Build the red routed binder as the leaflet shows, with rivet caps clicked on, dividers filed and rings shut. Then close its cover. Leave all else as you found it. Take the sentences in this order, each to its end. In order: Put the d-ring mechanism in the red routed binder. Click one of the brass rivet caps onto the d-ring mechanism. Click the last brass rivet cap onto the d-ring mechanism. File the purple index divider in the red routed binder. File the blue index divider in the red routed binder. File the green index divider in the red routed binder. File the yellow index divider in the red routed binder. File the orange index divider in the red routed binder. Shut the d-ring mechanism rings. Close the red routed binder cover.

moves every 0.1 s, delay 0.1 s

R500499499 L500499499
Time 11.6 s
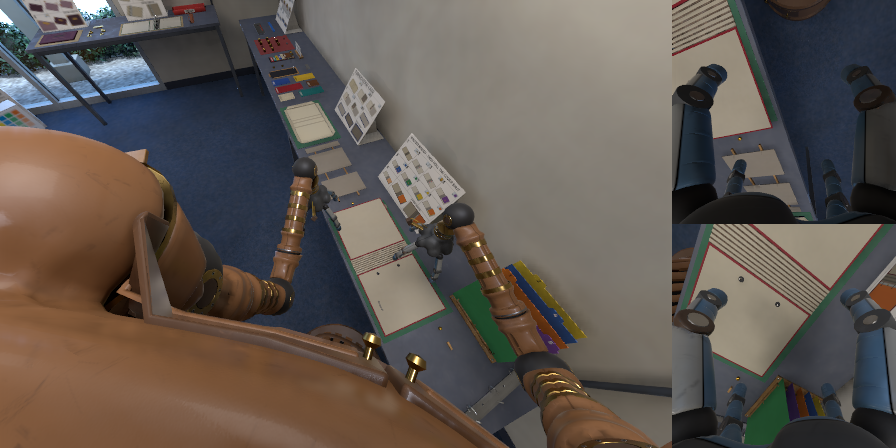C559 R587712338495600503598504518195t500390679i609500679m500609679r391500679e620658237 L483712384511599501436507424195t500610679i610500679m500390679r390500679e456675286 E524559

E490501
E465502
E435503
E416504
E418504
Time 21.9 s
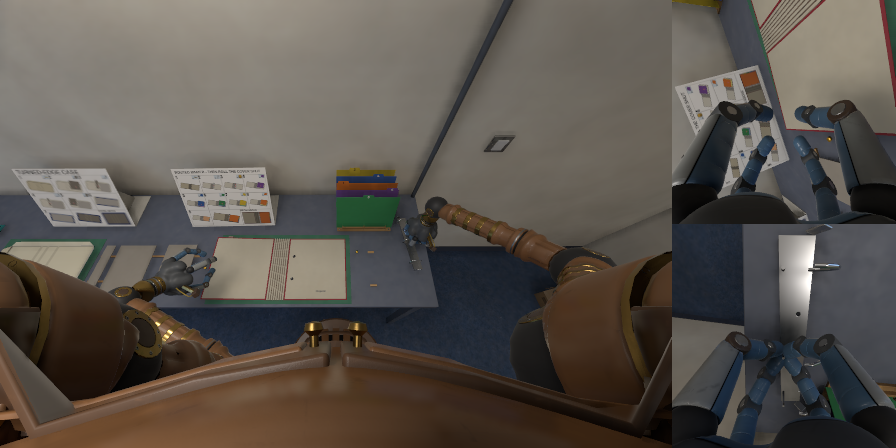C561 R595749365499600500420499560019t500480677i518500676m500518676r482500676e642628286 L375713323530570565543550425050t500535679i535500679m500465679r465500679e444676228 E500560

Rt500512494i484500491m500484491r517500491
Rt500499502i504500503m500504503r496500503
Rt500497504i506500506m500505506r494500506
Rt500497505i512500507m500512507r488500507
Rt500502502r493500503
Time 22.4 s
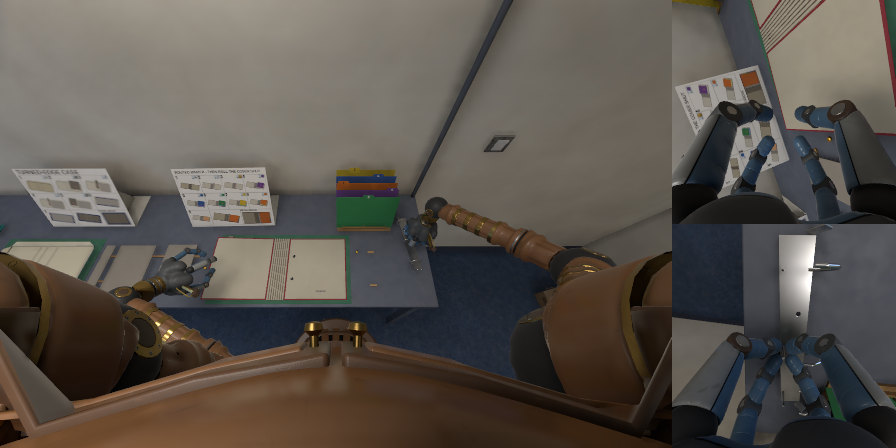C561 R595749365499600500420499560018t500481679i519500678m500519679r481500678e642628285 L375713323530570565543550425050t500535679i535500679m500465679r465500679e444676228 E500560

Rt500505500
Rt500506500i502500500m500502500r498500500
Rt500506500
Rt500505500
Rt500504500
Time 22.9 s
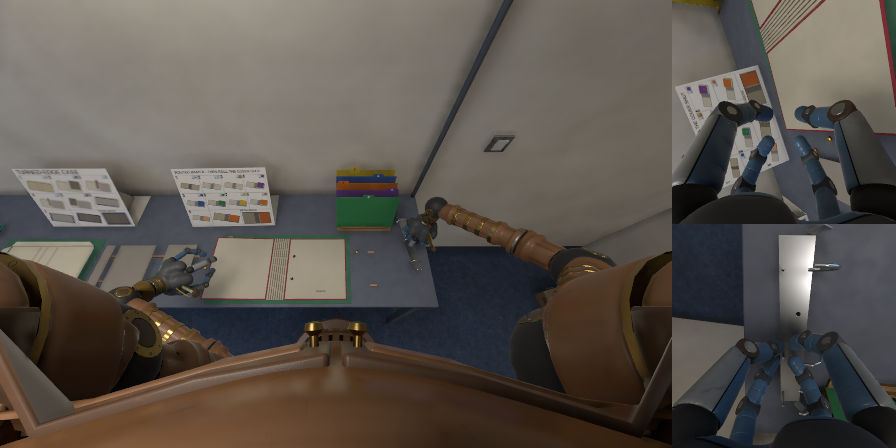C561 R595749365500600500420499560014t500489680i523500679m500522679r477500679e642628286 L375713323530570565543550425050t500535679i535500679m500465679r465500679e444676228 E500560

Rt500507495i490500495m500490495r510500495
Rt500512492i481500490m500481490r519500490
Rt500515489i476500486m500476486r525500486
Rm500483489r518500489
Ri485499491m500484491
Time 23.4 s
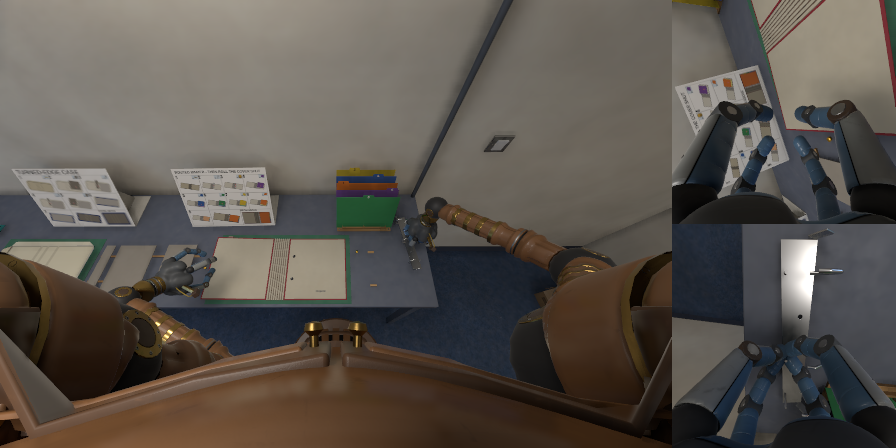C561 R595749364499600500420499560000t500495676i513501674m500513675r487501674e642628285 L375713323530570565543550425050t500535679i535500679m500465679r465500679e444676228 E500560

Rm500485491
Rr515499491
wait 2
R499491499e503494503
R499482496i485499491e508490501
R499474485500502500500m500484490e514489491
R496469473499504500500
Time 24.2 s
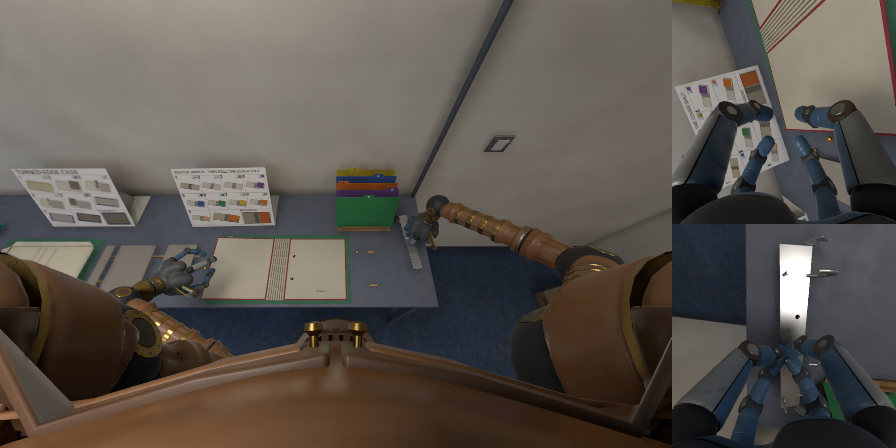C561 R595742362500600500421499561000t500495676i513501674m500513675r487501674e646624283 L375713323530570565543550425050t500535679i535500679m500465679r465500679e444676228 E500560

R488469466499504501500 L499499498
R479474463499504501500
R470482464499503501500
R462489468499502501500
R456495474499502501500
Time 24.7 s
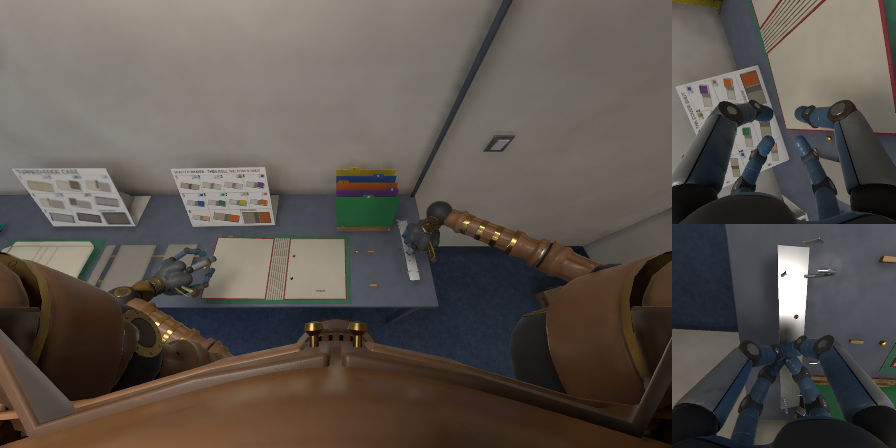C561 R582730344498600500425499566000t500495676i513501674m500513675r487501674e651624273 L374713323530570565543551425050t500535679i535500679m500465679r465500679e444676229 E500560

R453500479
R451501484500501501500
R449500487e478519515
R447499490500501501500e475519519
R447500492
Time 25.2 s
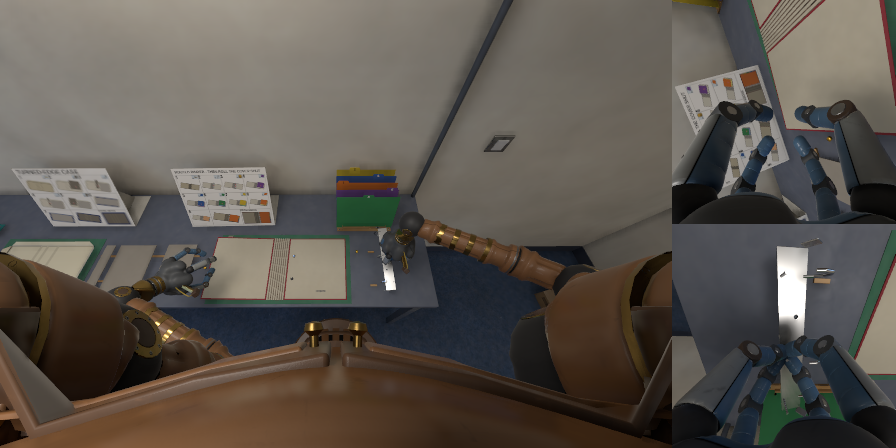C561 R555731335497600500427498568000t500495676i513501674m500513675r487501674e640635279 L374713323530570565543550425050t500535679i535500679m500465679r465500679e444676229 E500560

R447500494500500501500
R447500495
R448499496501501501500
R449498496
R449498497
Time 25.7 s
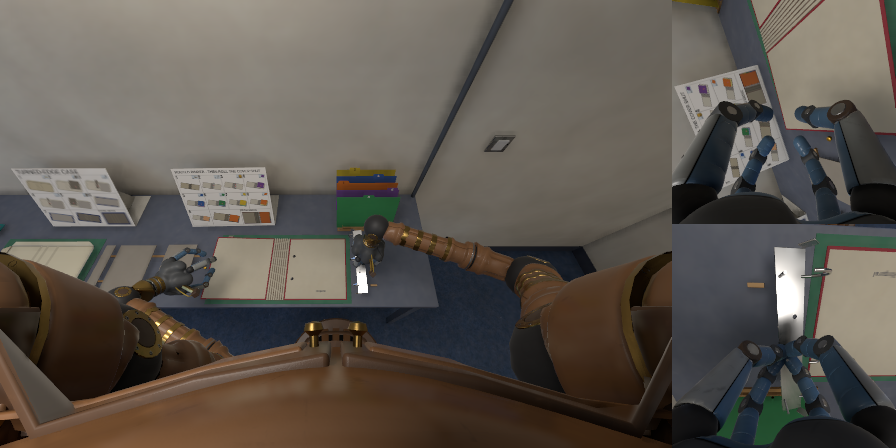C561 R526731333496600500428497569000t500495676i513501674m500513675r487501674e622647289 L375713323530570565543550425050t500535679i535500679m500465679r465500679e444676228 E500560

R449499498500500501500
R450500498
R450501497501501501500
R449500497
R449499497
